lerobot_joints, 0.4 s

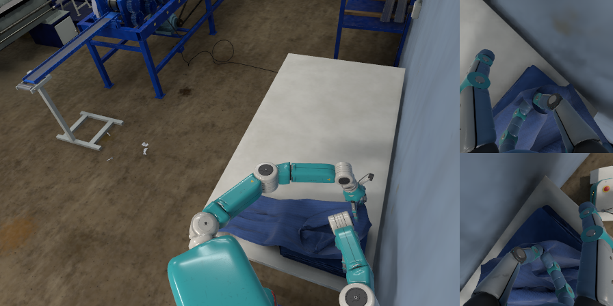R joints 106 7 -92 59 -86 80 124, 522 50 175, 25 -14 -96, -57 77 -27, 1, tips 0 3 121, 76 0 122, 0 17 121, -75 0 122. L joints 82 40 -68 55 -93 65 -17, 683 204 181, 37 -23 -90, 58 -70 42, 0, tips 0 -3 121, 75 0 122, 0 -16 121, -75 0 122. Torso joints 445. Base. Camera -13 -364 1425, 20 65 -74, 91 -40 -11
{"right_j1.pos": 105.7, "right_j2.pos": 7.5, "right_j3.pos": -92.0, "right_j4.pos": 58.7, "right_j5.pos": -86.4, "right_j6.pos": 80.5, "right_j7.pos": 124.5, "right_grip.pos": 1, "right_thumb_x.pos": 0.0, "right_thumb_y.pos": 3.1, "right_thumb_z.pos": 121.0, "right_index_x.pos": 75.7, "right_index_y.pos": 0.0, "right_index_z.pos": 122.0, "right_middle_x.pos": 0.0, "right_middle_y.pos": 17.4, "right_middle_z.pos": 121.1, "right_ring_x.pos": -75.3, "right_ring_y.pos": 0.0, "right_ring_z.pos": 121.8, "left_j1.pos": 81.8, "left_j2.pos": 39.9, "left_j3.pos": -67.7, "left_j4.pos": 55.5, "left_j5.pos": -92.6, "left_j6.pos": 65.4, "left_j7.pos": -17.1, "left_grip.pos": 0, "left_thumb_x.pos": 0.0, "left_thumb_y.pos": -2.5, "left_thumb_z.pos": 121.0, "left_index_x.pos": 75.0, "left_index_y.pos": 0.0, "left_index_z.pos": 121.7, "left_middle_x.pos": 0.0, "left_middle_y.pos": -16.0, "left_middle_z.pos": 120.8, "left_ring_x.pos": -75.3, "left_ring_y.pos": 0.0, "left_ring_z.pos": 121.8, "t1.pos": 444.7, "forward.pos": 0.0, "left.pos": 0.0, "turn_left.pos": 0.0}

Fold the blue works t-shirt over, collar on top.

{"right_j1.pos": 108.6, "right_j2.pos": 8.2, "right_j3.pos": -91.4, "right_j4.pos": 60.3, "right_j5.pos": -86.4, "right_j6.pos": 82.0, "right_j7.pos": 124.7, "right_grip.pos": 0, "right_thumb_x.pos": 0.0, "right_thumb_y.pos": 8.6, "right_thumb_z.pos": 117.6, "right_index_x.pos": 75.9, "right_index_y.pos": 0.0, "right_index_z.pos": 121.9, "right_middle_x.pos": 0.0, "right_middle_y.pos": 9.2, "right_middle_z.pos": 117.8, "right_ring_x.pos": -75.3, "right_ring_y.pos": 0.0, "right_ring_z.pos": 121.7, "left_j1.pos": 83.7, "left_j2.pos": 41.4, "left_j3.pos": -67.4, "left_j4.pos": 57.5, "left_j5.pos": -92.9, "left_j6.pos": 66.6, "left_j7.pos": -15.8, "left_grip.pos": 0, "left_thumb_x.pos": 0.0, "left_thumb_y.pos": -11.9, "left_thumb_z.pos": 114.6, "left_index_x.pos": 75.4, "left_index_y.pos": 0.0, "left_index_z.pos": 121.8, "left_middle_x.pos": 0.0, "left_middle_y.pos": -1.5, "left_middle_z.pos": 113.2, "left_ring_x.pos": -75.8, "left_ring_y.pos": 0.0, "left_ring_z.pos": 121.4, "t1.pos": 444.7, "forward.pos": 0.0, "left.pos": 0.0, "turn_left.pos": 0.0}
